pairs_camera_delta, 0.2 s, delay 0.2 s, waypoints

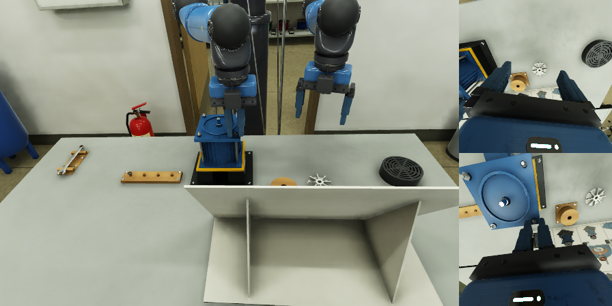R 14 -55 627, 6 78 62, 100 -2 -7, 15. L 223 -94 661, 6 78 63, 92 20 -33, 94. Camera 525, -6 -78 -63

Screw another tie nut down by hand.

R: position x=+2 y=-1 z=+1 rotation rx=-1.5 ry=-18.4 rz=-14.9 | L: position x=+0 y=+0 z=+1 rotation rx=-0.1 ry=-0.2 rz=-0.1
